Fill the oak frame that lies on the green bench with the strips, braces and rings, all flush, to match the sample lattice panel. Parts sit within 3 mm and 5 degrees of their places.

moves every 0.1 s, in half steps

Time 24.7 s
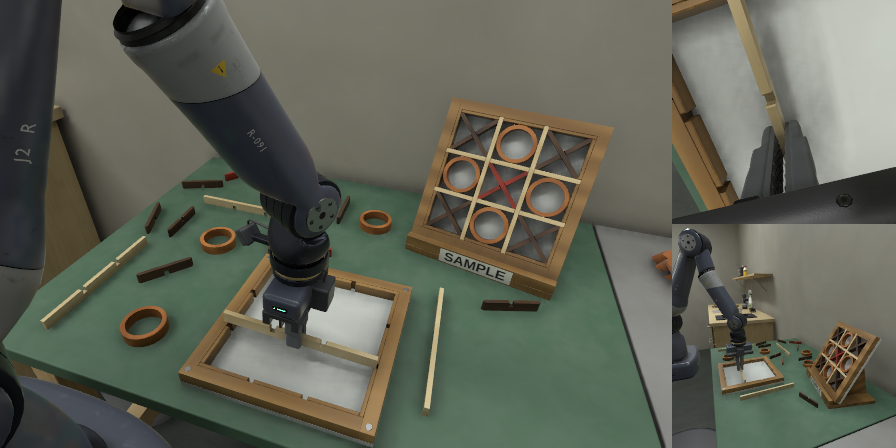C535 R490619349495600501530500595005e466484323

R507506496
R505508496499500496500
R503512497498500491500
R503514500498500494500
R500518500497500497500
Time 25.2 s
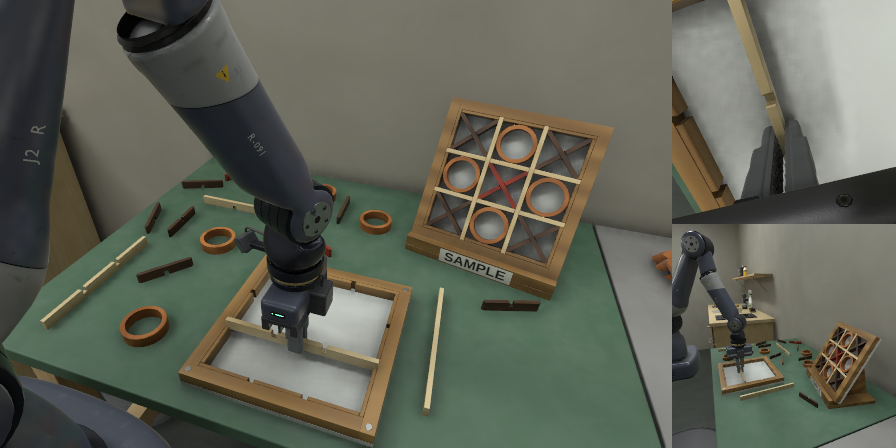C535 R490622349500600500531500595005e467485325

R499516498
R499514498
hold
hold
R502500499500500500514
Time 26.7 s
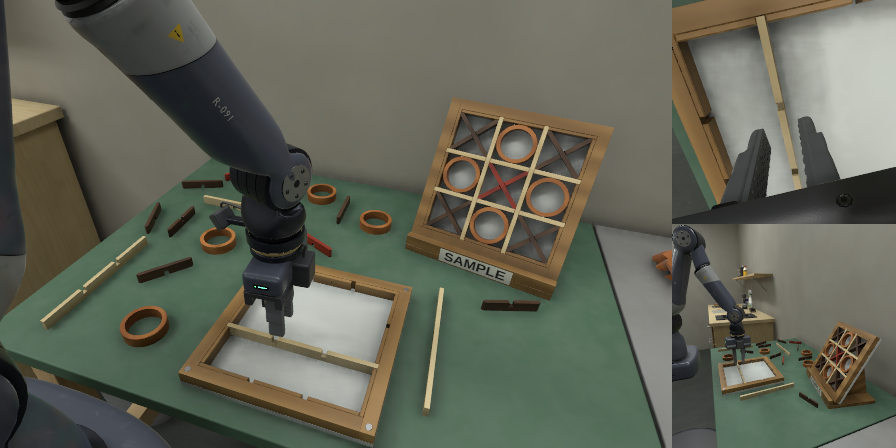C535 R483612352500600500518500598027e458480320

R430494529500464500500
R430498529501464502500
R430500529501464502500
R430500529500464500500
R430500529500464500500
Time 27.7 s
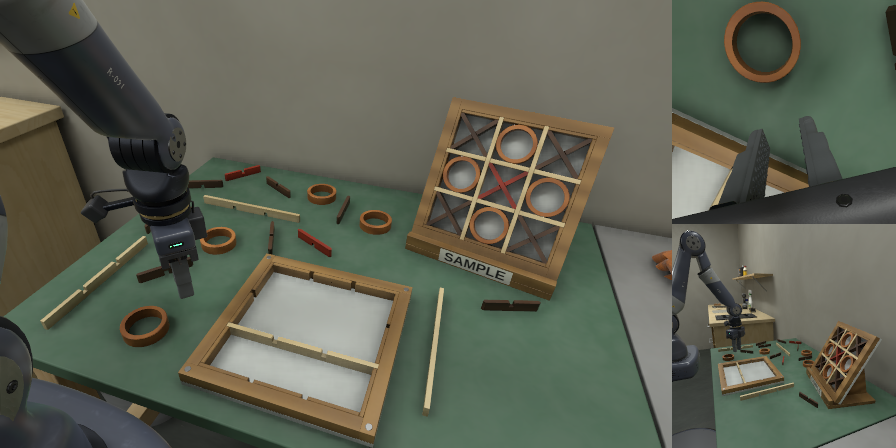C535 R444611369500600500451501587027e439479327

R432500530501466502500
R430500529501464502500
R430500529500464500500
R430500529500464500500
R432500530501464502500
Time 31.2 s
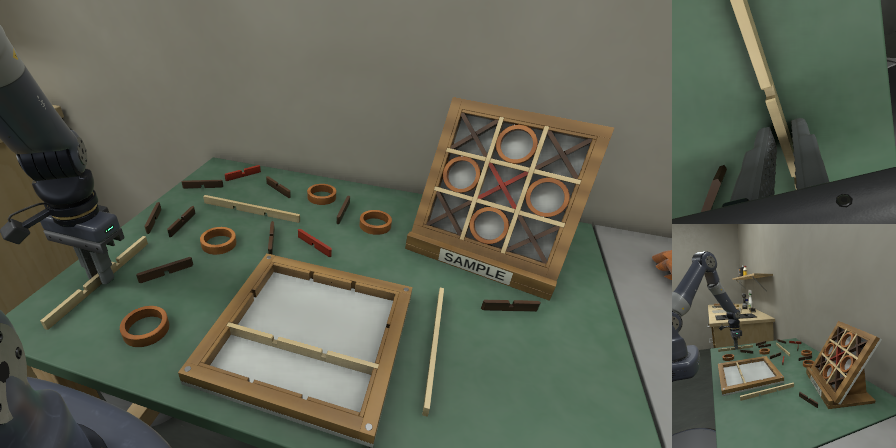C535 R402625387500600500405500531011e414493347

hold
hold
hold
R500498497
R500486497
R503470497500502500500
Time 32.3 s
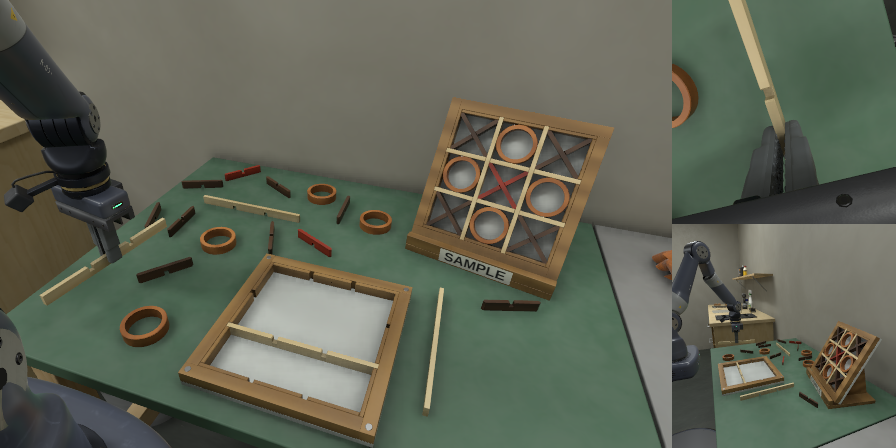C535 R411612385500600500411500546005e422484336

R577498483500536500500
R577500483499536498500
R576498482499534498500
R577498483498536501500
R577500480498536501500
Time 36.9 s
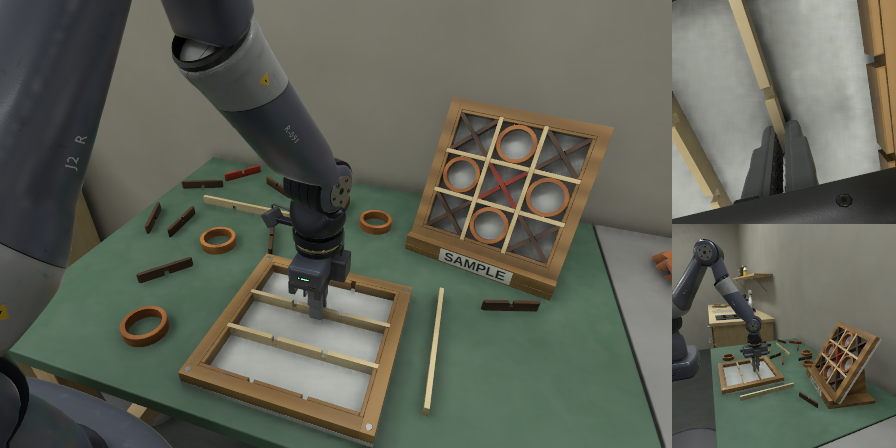C535 R496623367500600500531500595005e469491334

hold
hold
R500500500
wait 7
R500500500500500500514
R500500500500500500507
hold
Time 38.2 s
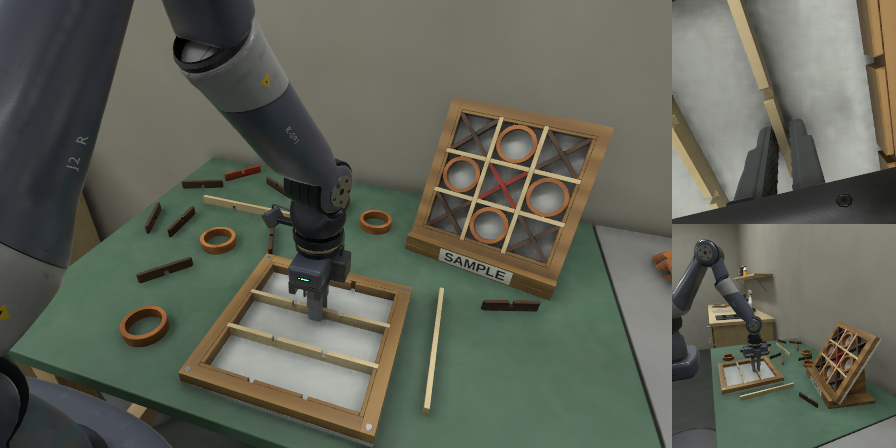C535 R496623367500600500531500595012e469492334

hold
R500496497
R499484498
R496470501
R490452513
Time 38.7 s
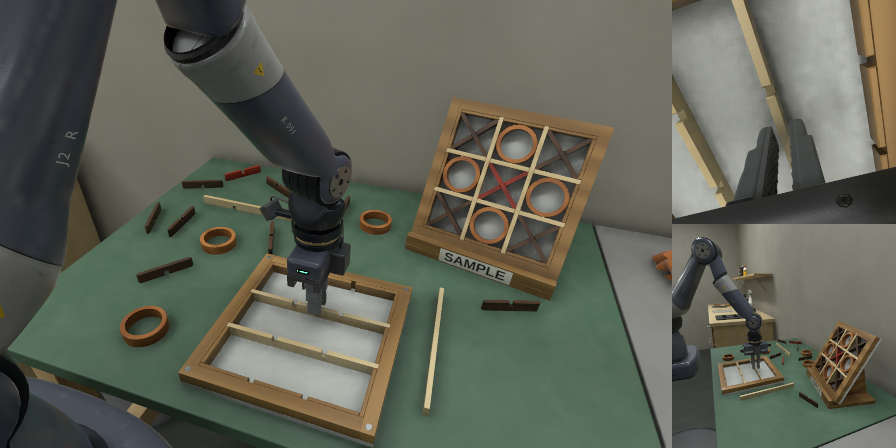C535 R496619367500600500531500595012e468490332

R482442535500500500515
R468458562
R457484583
R451496595
R451500595
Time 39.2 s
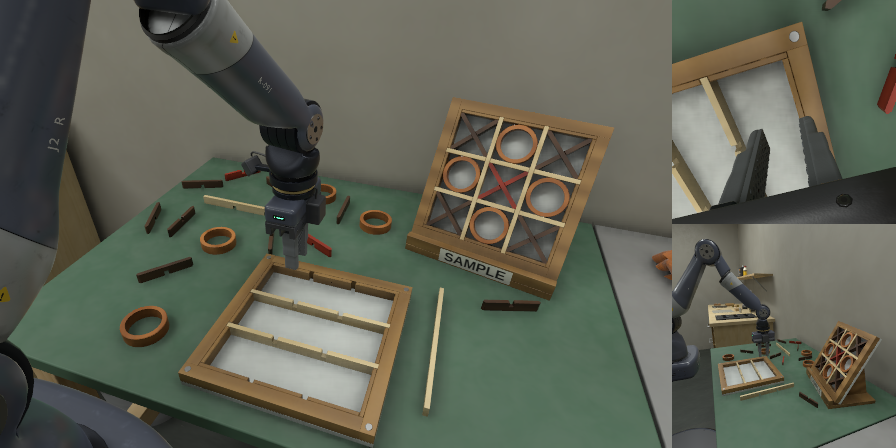C535 R486611388500600500531500595027e459489337

R453500594
R451500595
R451500595
R451500592
R451500592
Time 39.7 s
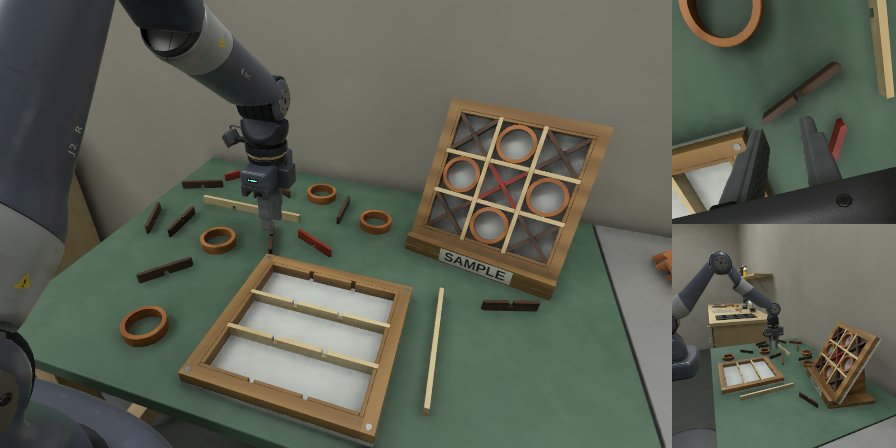C535 R472612414500600499531501595027e453498351

R451500592
R453502594
R455504589
R458508581
R467512566
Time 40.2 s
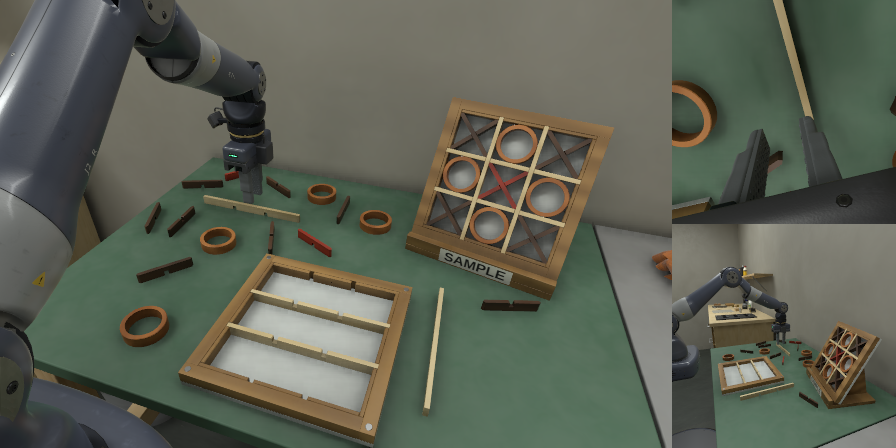C535 R460613437500600499531501595027e447512364

R477510545
R486508524
hold
R500500500
hold
R502498499
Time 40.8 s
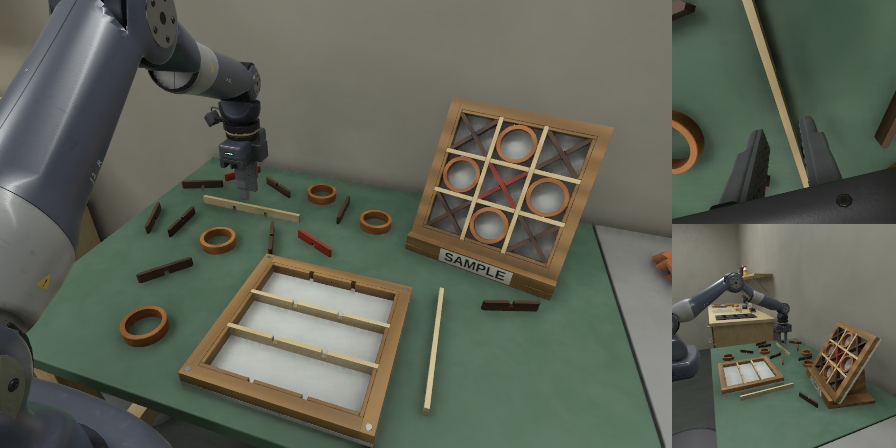C535 R457615443500600500531500595027e445519369

R502502499
R502516499
R501528502
R500536500
R500536497
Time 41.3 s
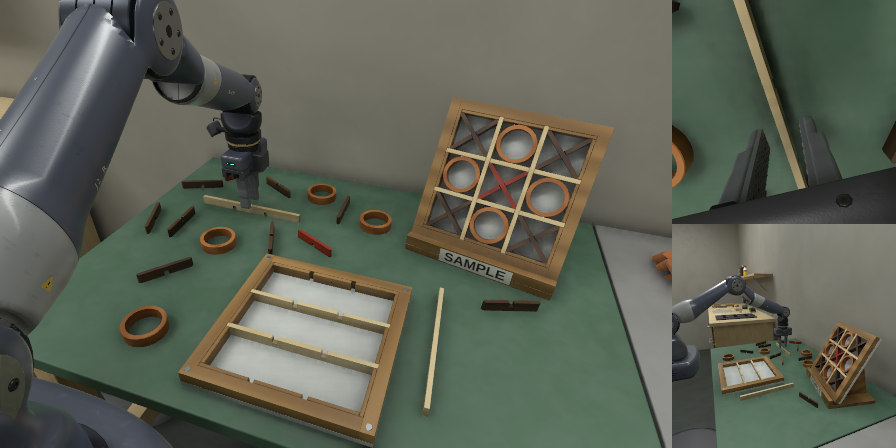C535 R457622444500600500531500595027e445522370

R500526497
R500514497
R502504499
hold
hold
R500498497500500500472
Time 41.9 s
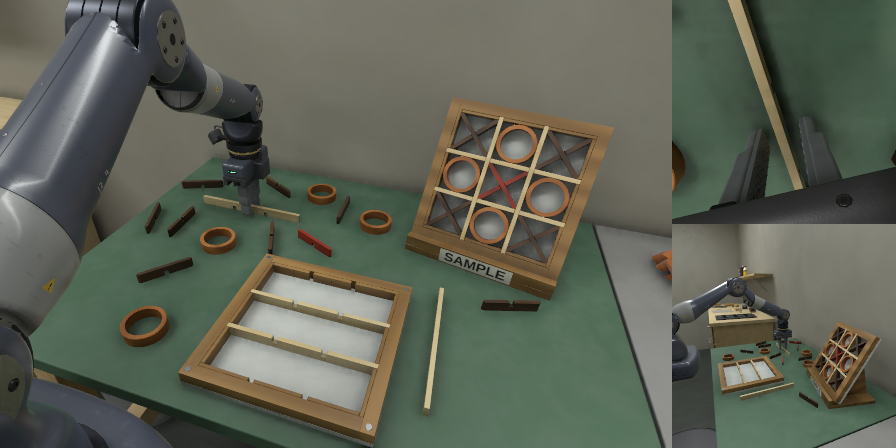C535 R457625444500600500531500595027e446524371

hold
hold
hold
hold
hold
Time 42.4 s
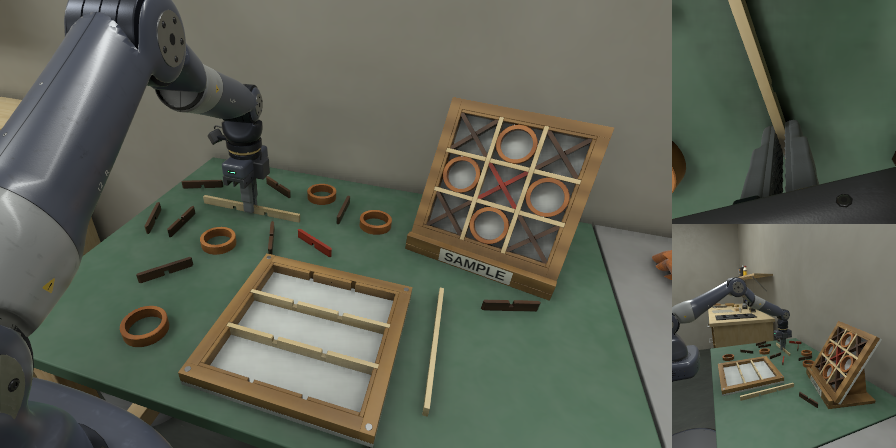C535 R457625444500600500531500595006e445524371

R502496499
R502484499
R502466496500502500500
R505444488500506500500
R511434475500512500500
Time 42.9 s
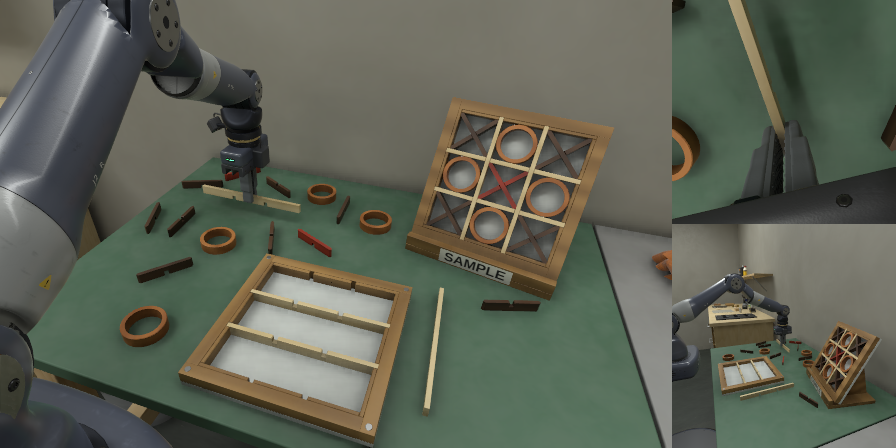C535 R458616442500600500534500594005e445520369

R521450454500522500500
R532476435500532500500
R538492427501536502500
R538498427501536502500
R537498425498536501500
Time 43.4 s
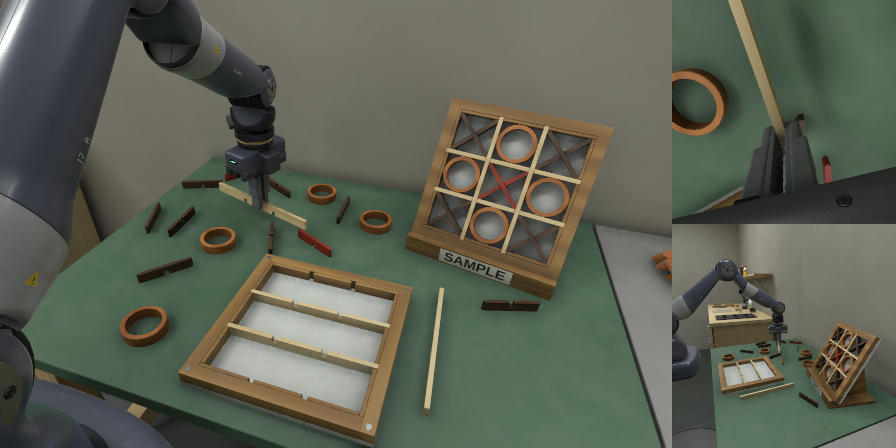C535 R467612425499600501561500579005e450505358

R535498427498536501500
R538498427500536500500
R537498428500536500500
R535498429500536500500
R535498427500536500500
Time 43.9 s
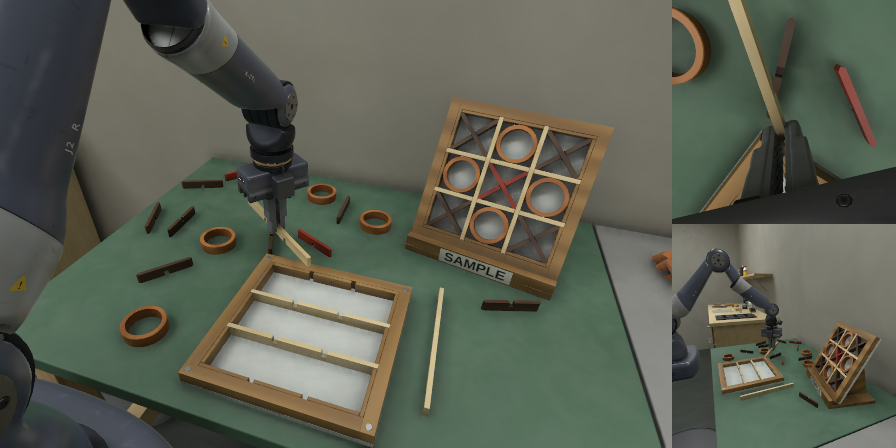C535 R476612408499600502582500557005e455496348

R537500428500536500500
R538500427500536500500
R535498429500536500500
R535498429500536500500
R537498428500536500500
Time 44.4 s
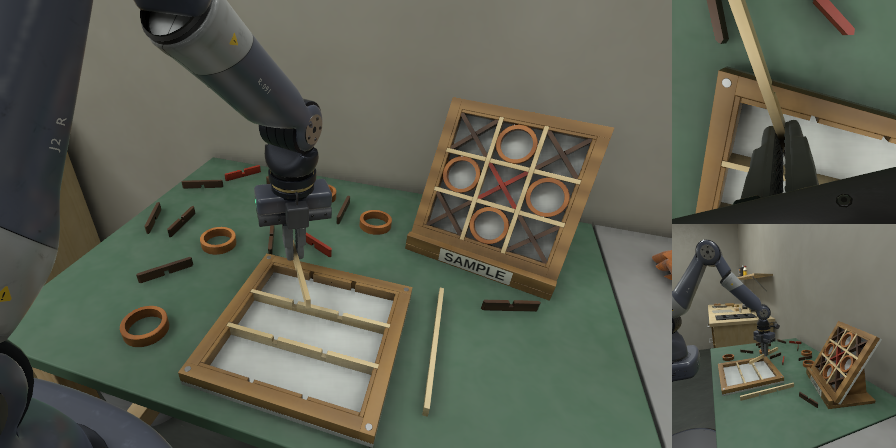C535 R486612388499600503597500525005e459489338

R537498428500536500500
R537500428500536500500
R537502428500536500500
R535502429500536500500
R535506429499534498500
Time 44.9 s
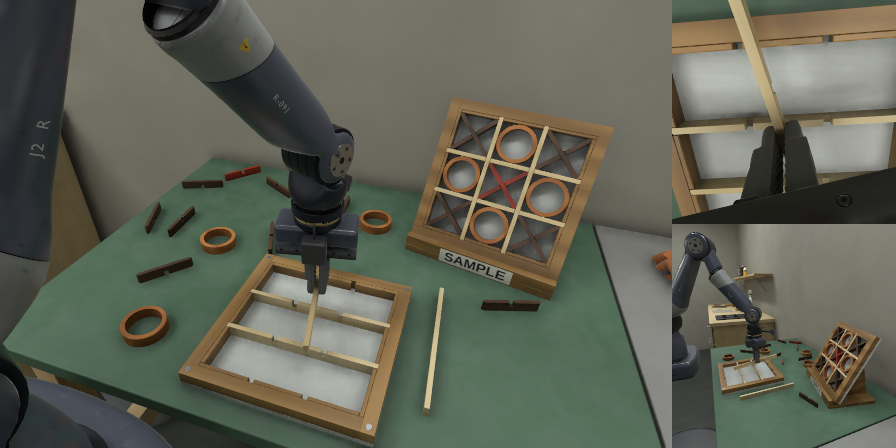C535 R497612367500600504599501487005e464485328

R532512438500530497500
R526514447502526499500
R519514463500520500500
R511512478500510500500
R502506490499504498500
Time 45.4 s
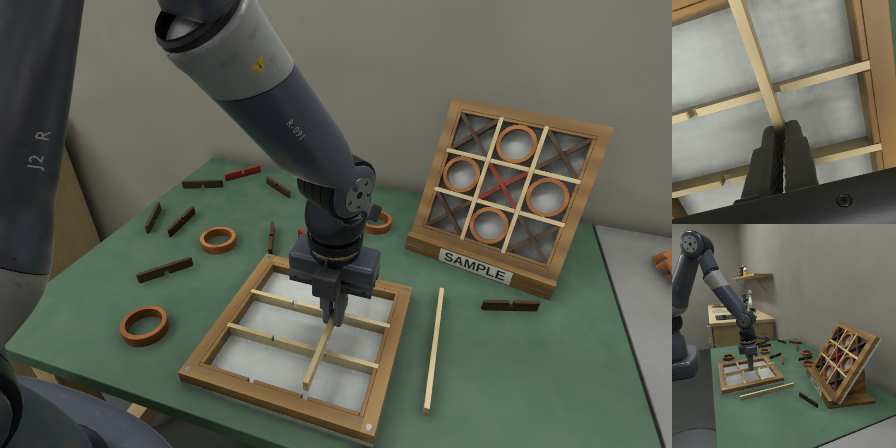C535 R503616356501600504595500470005e469486323

hold
R500500500500500500500
hold
hold
R500500497502500499500
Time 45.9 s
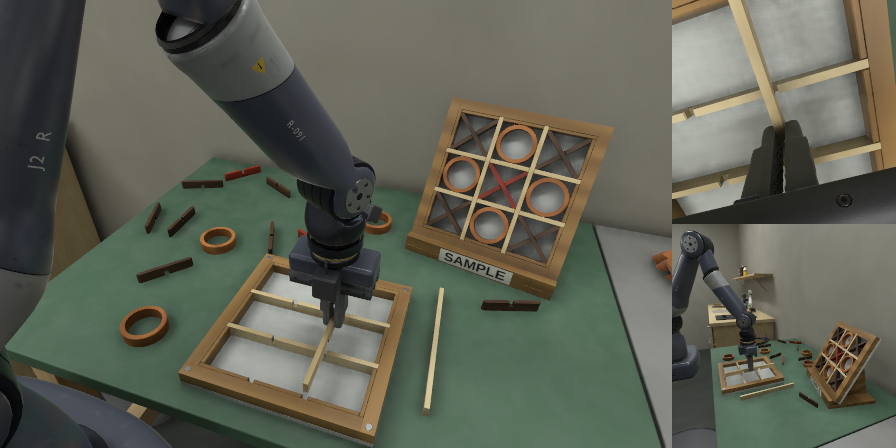C535 R503616356501600504595500469005e469486323

R501504494
R499510496503500500500
R499514496
R498510494
R499506493
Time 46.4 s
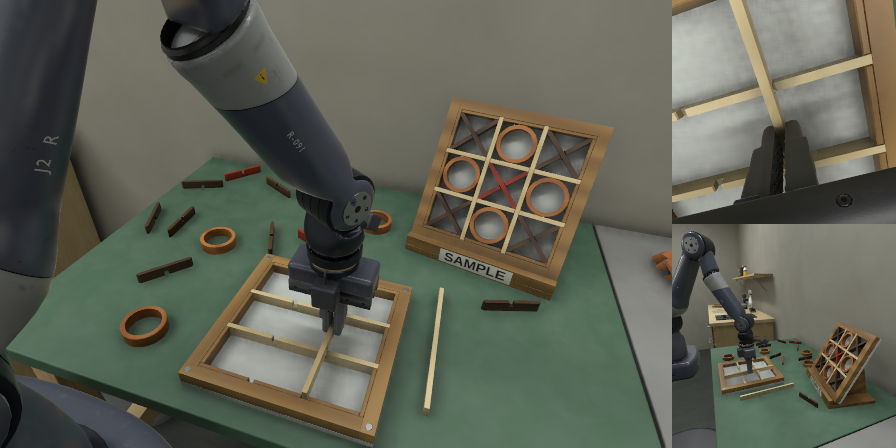C535 R502619355502600505595500469005e471487324

R498506494496500501500
R500510497490500503500
R499514498491498502500
R500518500
R500518500
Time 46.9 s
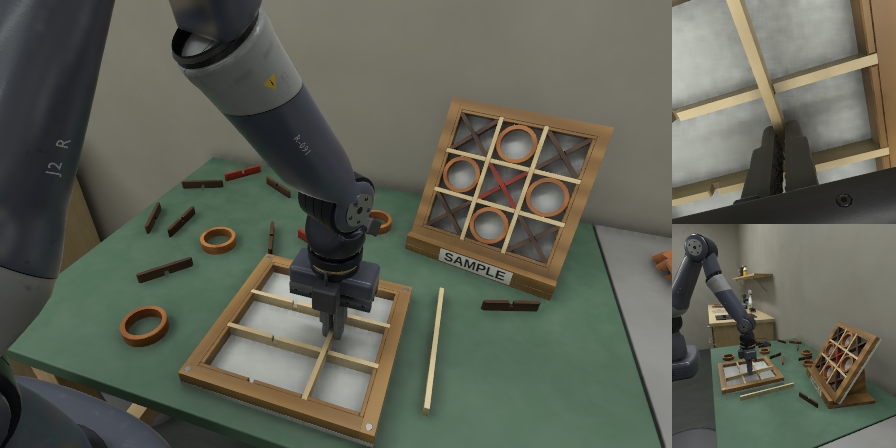C535 R503621355501600501595500469005e472488326

R500520500
hold
R500520500
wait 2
R497506500
R497492500
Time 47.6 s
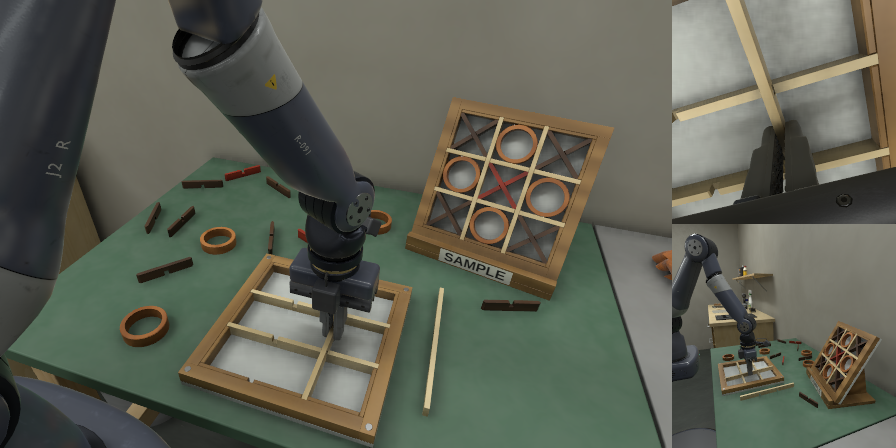C535 R503621355501600501595500469005e472489326

R499486498
R500484497498500501500
R500488500
R498488501
R500484503502500499500
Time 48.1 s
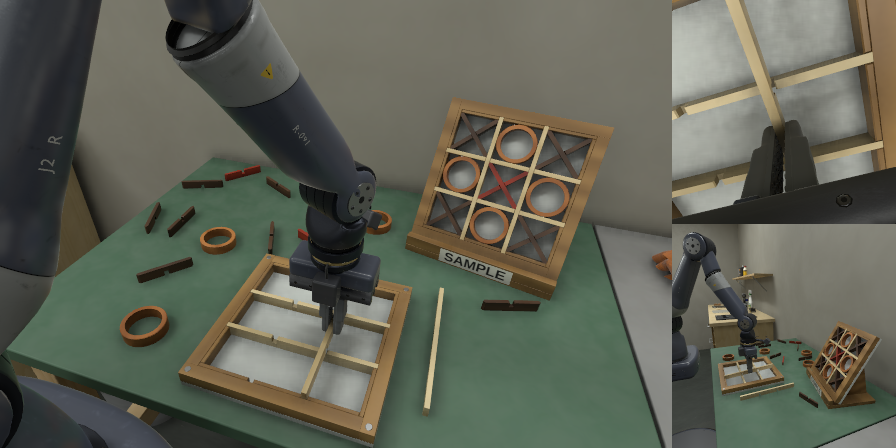C535 R502618355500600500595500469005e470487325

R503482503504500499500
R503486503506500498500
R503492503506500498500
R503496503
hold
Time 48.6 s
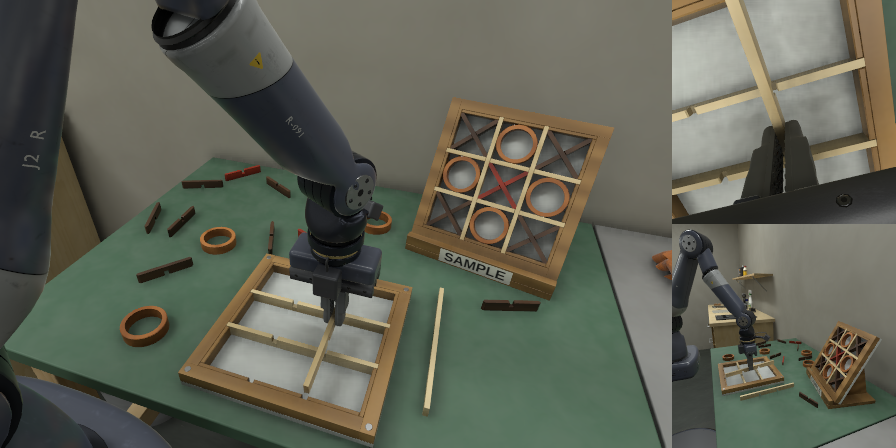C535 R503615356501600504595500469005e469485323

hold
hold
R497502497494500502500
R496504495488500505500
R497506497
R500508497496500501500
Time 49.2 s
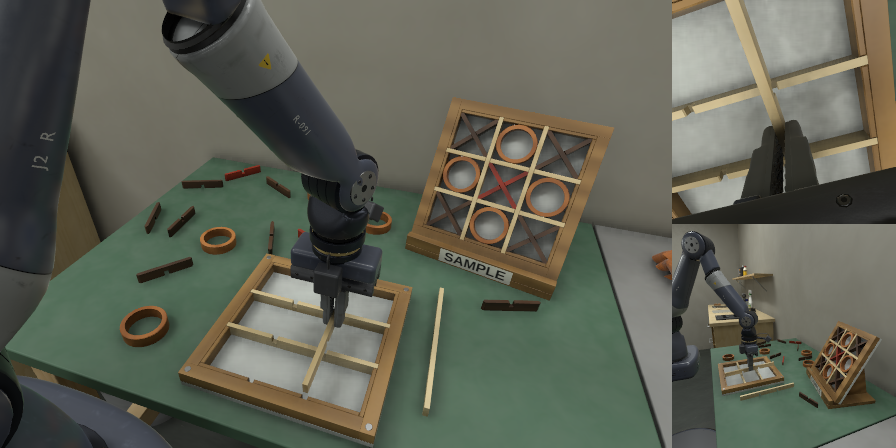C535 R503616356499600499595500469005e470486324

R499512496
R499514498500500500500
R498510494
R498506491
R498508494496500501500
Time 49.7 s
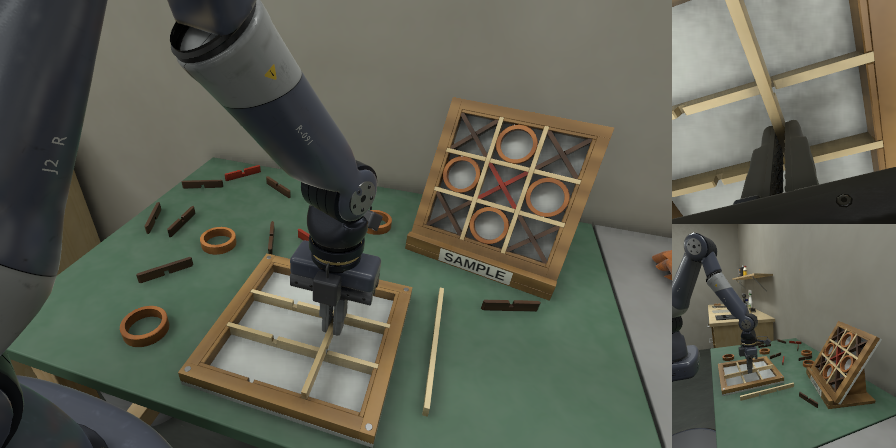C535 R502619355499600498595500469005e471488326

R500510497491500502500
R499514498491500502500
R500516500
R500516500
R500512500
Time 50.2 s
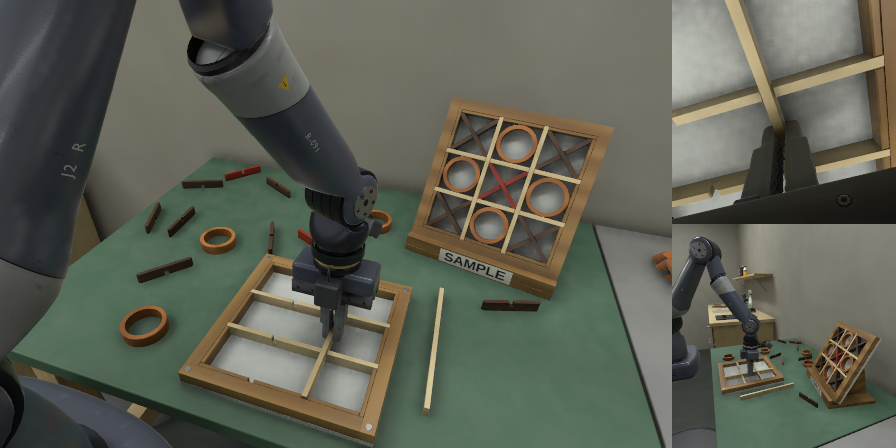C535 R502622355498600493595500469005e473491329

R500508500
hold
hold
R500500500500500500514
R499500498500500500507
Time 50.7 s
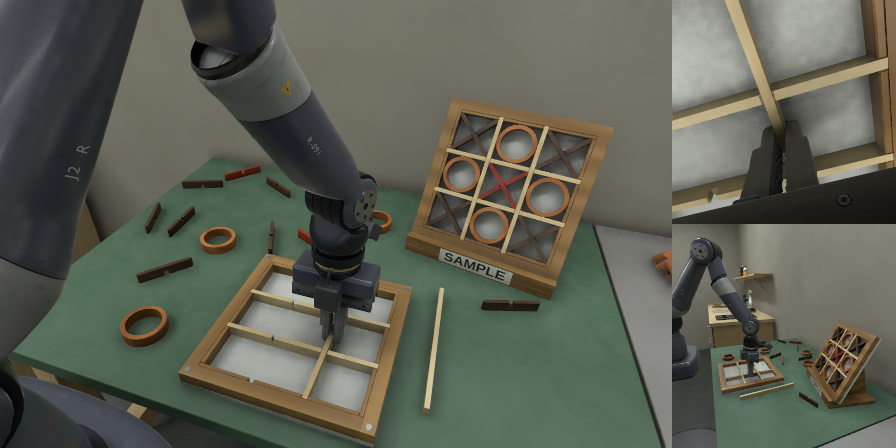C535 R502623355498600493595500469011e474491330

R499500498
hold
R500492500
R500480500
R509460498
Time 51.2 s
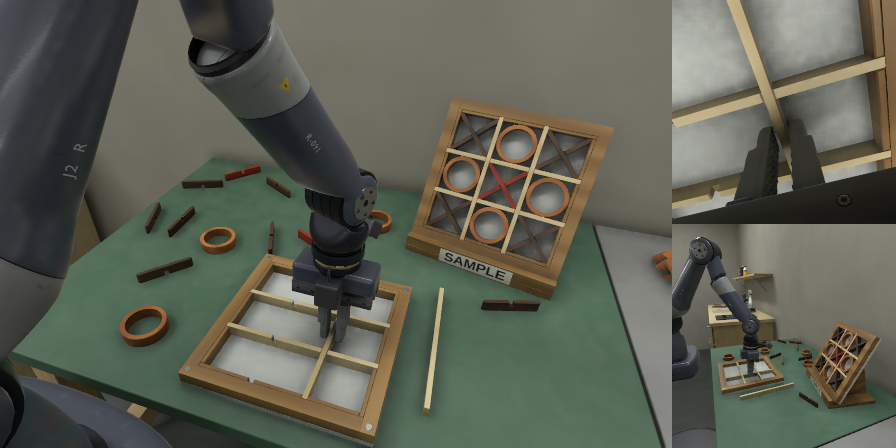C535 R502622355498600493595500469012e473490329

R524442498503500500500
R550446498503498500515
R580470496504498499500
R600492495506498498500
R604502494506500498500
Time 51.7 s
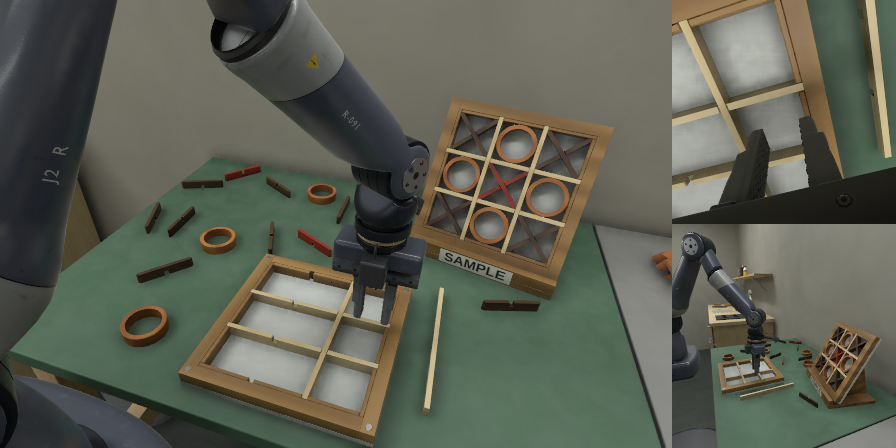C535 R519612354499600496596500470027e476489323

R600506495506500498500
R586512497
R567512496503498497500
R541512497
R519506498
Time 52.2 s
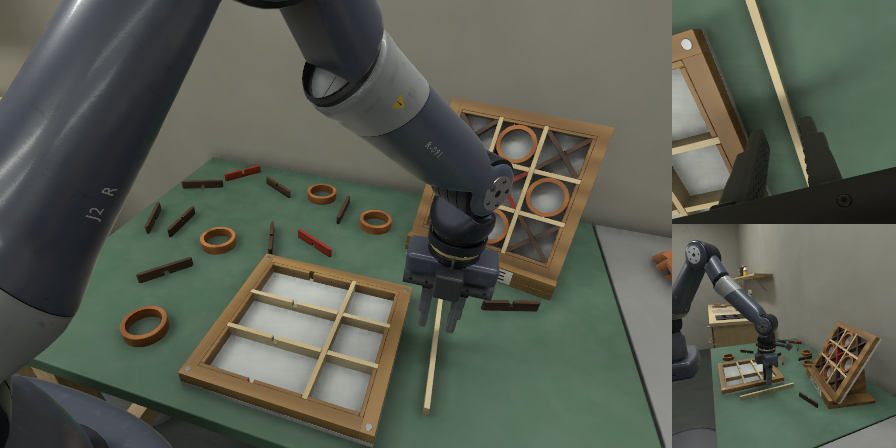C535 R540614353500600500596500471027e488497322

R506502498
hold
hold
hold
R498516501
R497532503
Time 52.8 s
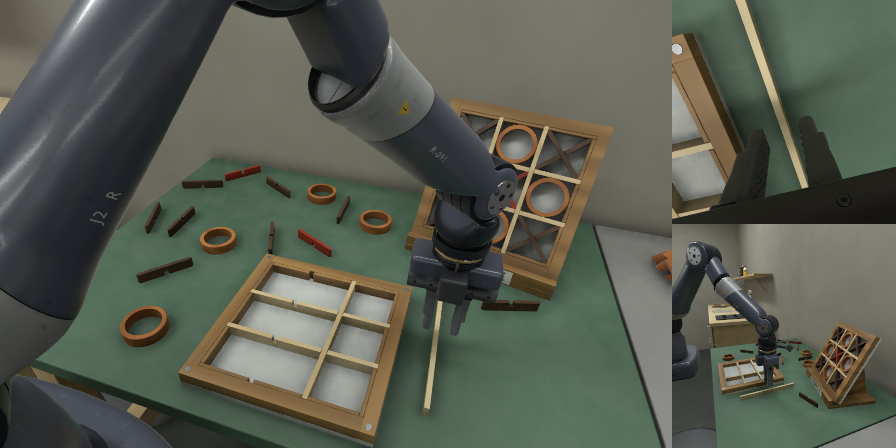C535 R541615353500600500596500471027e489498323

R497540503500498500500
R497540500
R499530498
R499518498
hold
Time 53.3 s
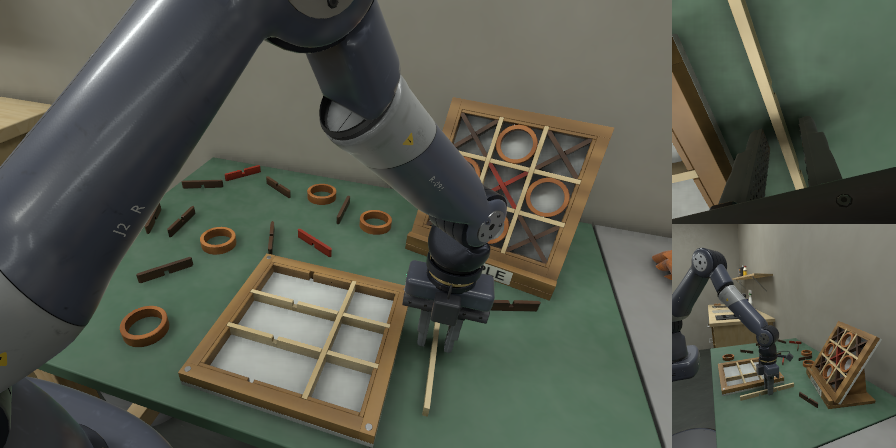C535 R540625354500600499596500472027e492503325

hold
R500498500502500499472
hold
hold
hold
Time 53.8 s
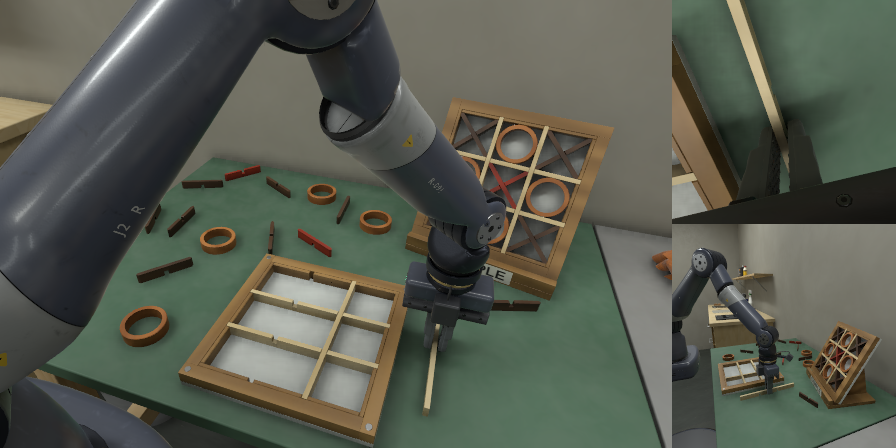C535 R541625354500600500596500472006e492503325

R499500498
hold
R499498498
R499486498
R497470500
R492448499
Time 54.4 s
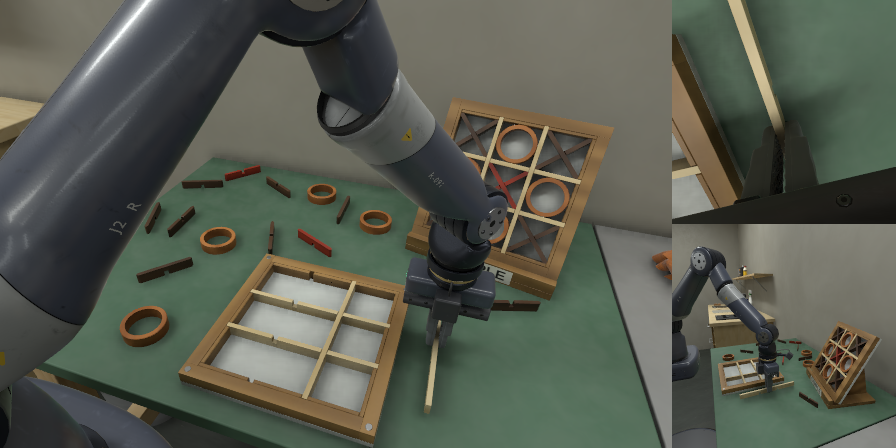C535 R541623354500600500596500472005e491501324

R478432502
R447446508501502502500
R416470512
R402490513
R401496515502500499500
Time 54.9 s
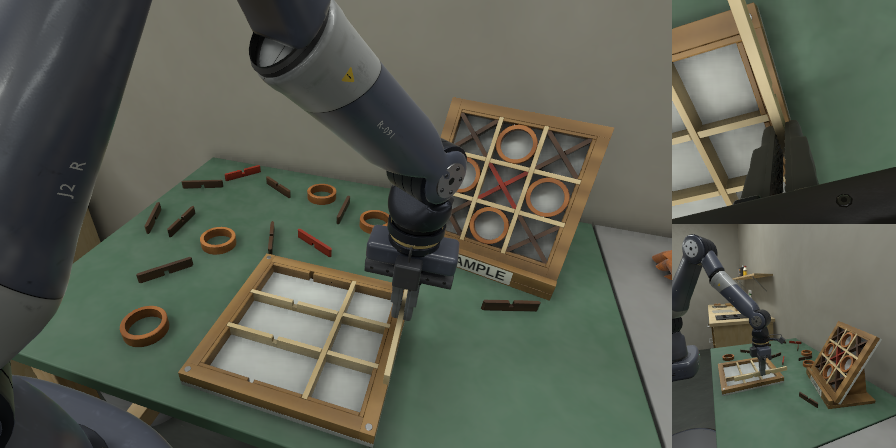C535 R524611356500600501596500471005e478490322

R401500515503502500500
R399500513503502500500
R399504513
R404506512503502500500
R414512512
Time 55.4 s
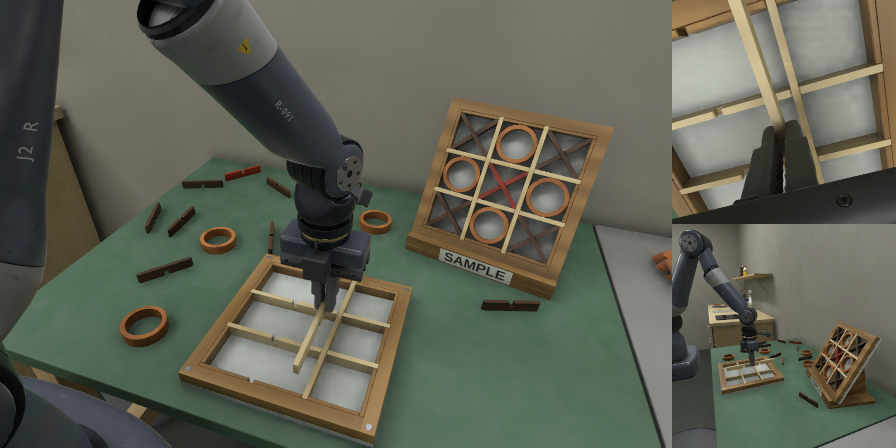C535 R497612360501600503595499470005e464484324

R428516510
R450514505
R471512503
R490506500
R497502500
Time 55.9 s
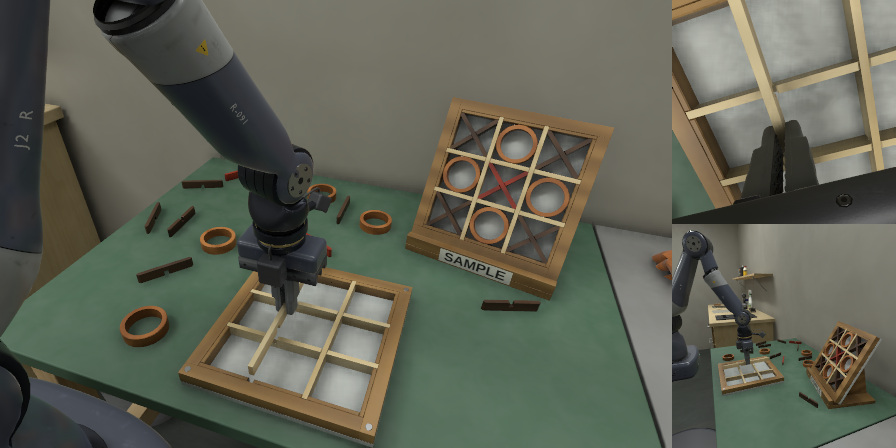C535 R485616362501600503595500469005e460483327

hold
hold
R500500497502500499500
R499504496504500499500
R497510497
R499514498
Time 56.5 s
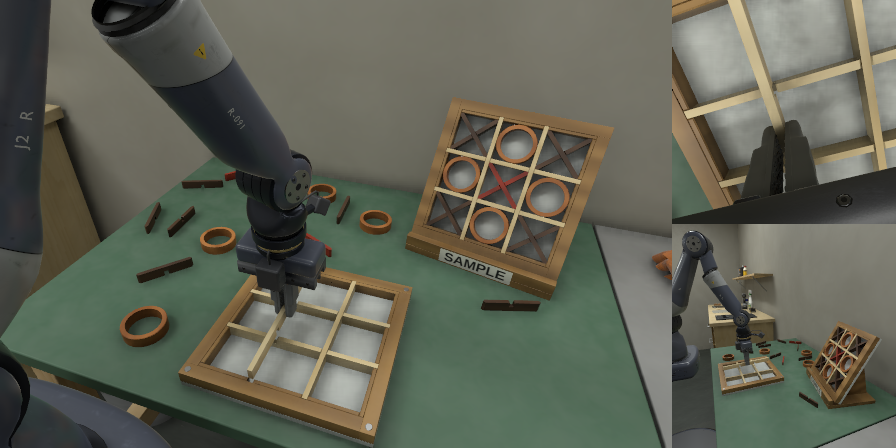C535 R485617362501600505595500469005e461484327

R498510494
R498504491
R499506493496500501500
R499512496490500503500
R499516498491500502500
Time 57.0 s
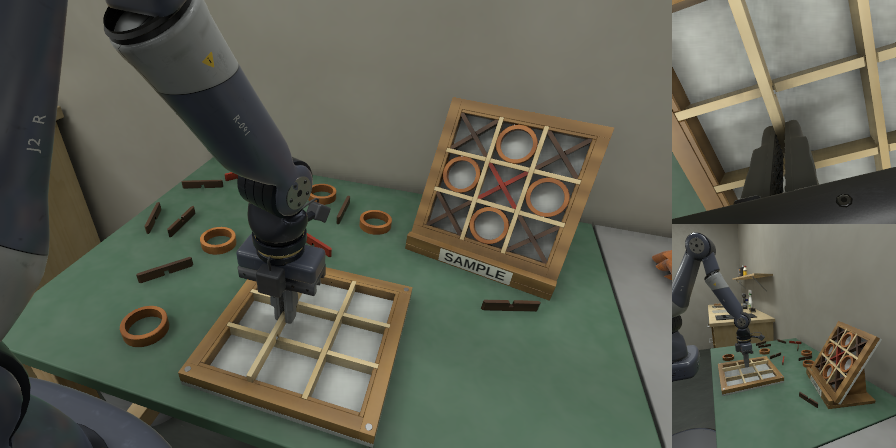C535 R485620361500600502595500469005e462485329

R499516498496500501500
R500516500
R500514500
hold
hold
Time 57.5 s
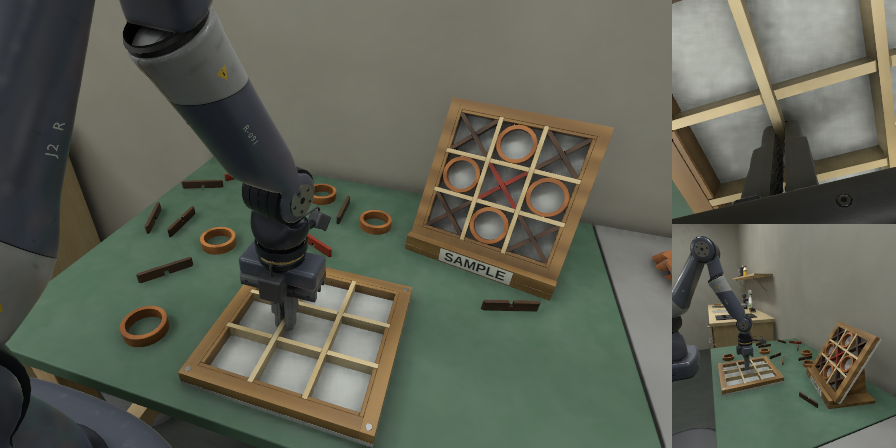C535 R484623361500600500595500469005e464488333

hold
R499500498500500500514
R499500498500500500507
hold
R502500499
R502492499
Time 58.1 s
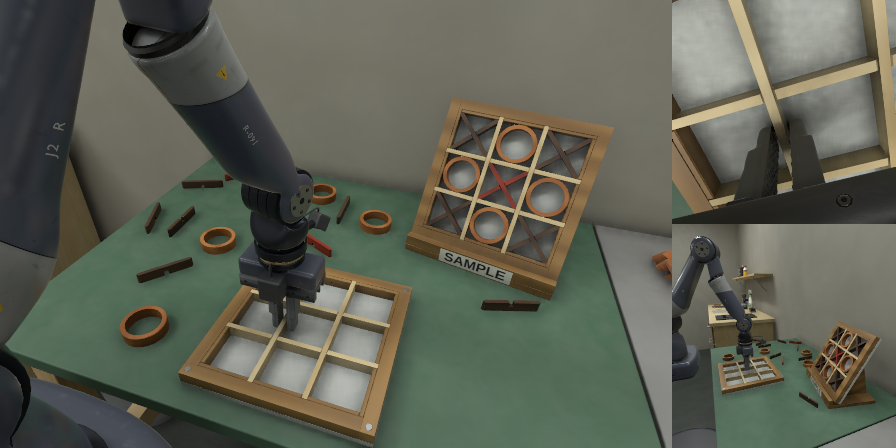C535 R484624361500600500595500469012e464488333

R500480500
R498460507500498500500
R497442521500494497500
R494446546499486496509
R491468577498478494500
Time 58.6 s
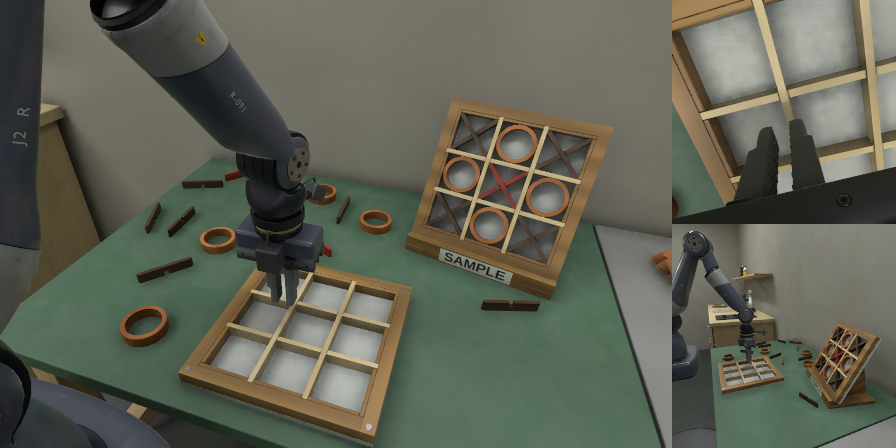C535 R484613366502600500597498474014e458483328

R488490595498472491500
R486498602498470491500
R487500604501470492500
R488500601501470492500
R486500602501470492500
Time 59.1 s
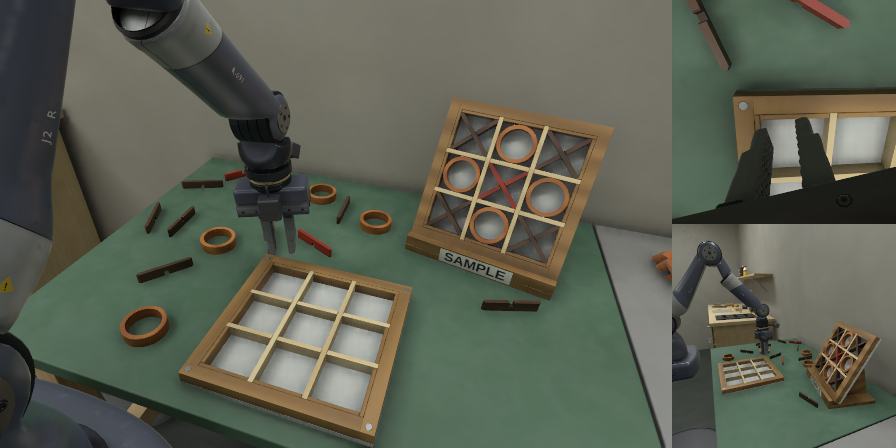C535 R480611394510599500599490502021e453490342

R486500602502472493500
R488500601504472492500
R486500602504470492500
R487500604504470492500
R487498604504470492500
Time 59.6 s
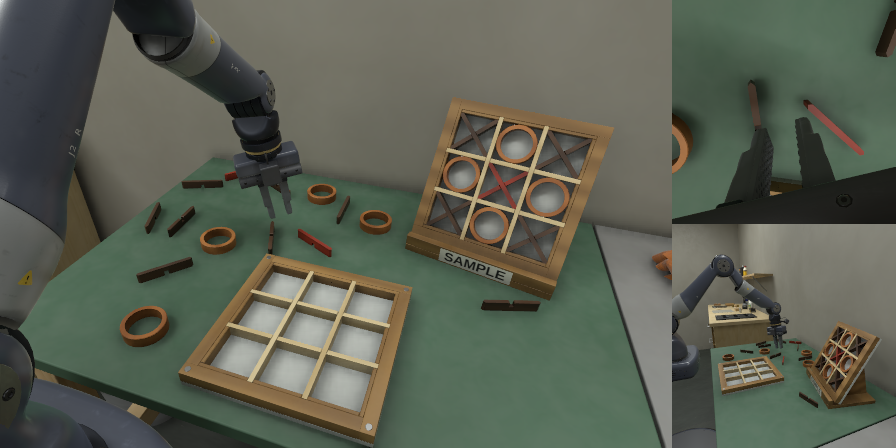C535 R476612423517598505594482529021e450502356

R486498602504470492500
R486500602505470491500
R486500602506470492500
R484502604506470492500
R487504597508474494500
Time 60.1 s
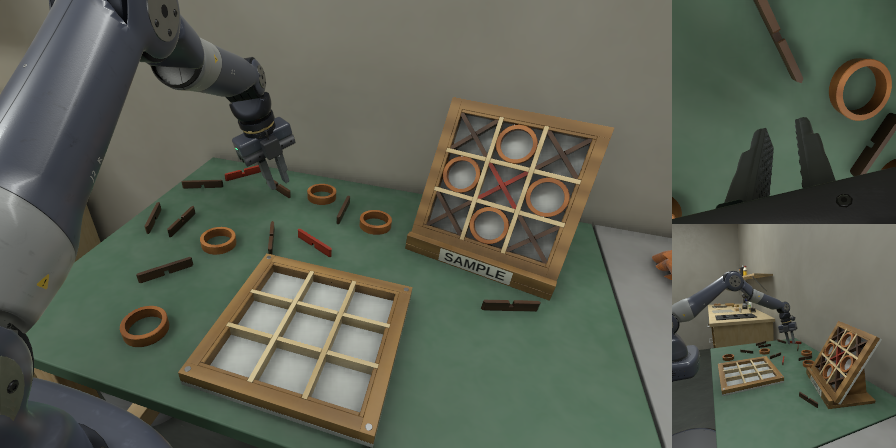C535 R472612452522596514580474553021e446519369

R489508584506476495500
R492510566505480496500
R495510541503488497500
R498506520
R499502506503498500500
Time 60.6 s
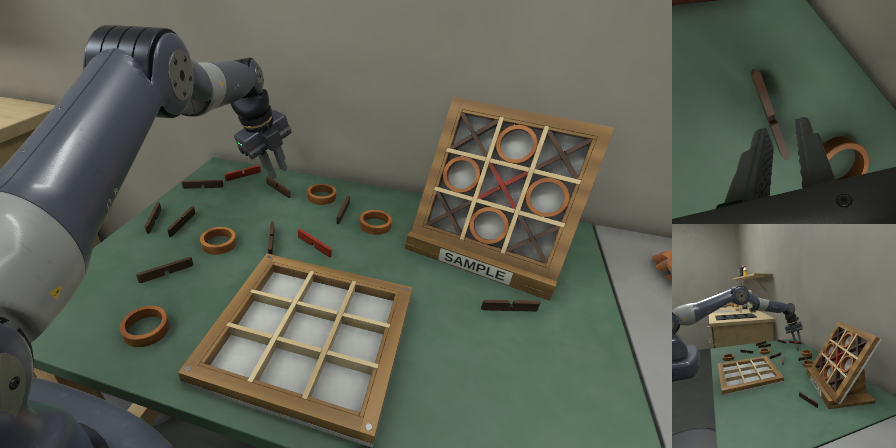C535 R470615468523595520571470564021e445535375

hold
hold
hold
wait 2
R503496497
hold
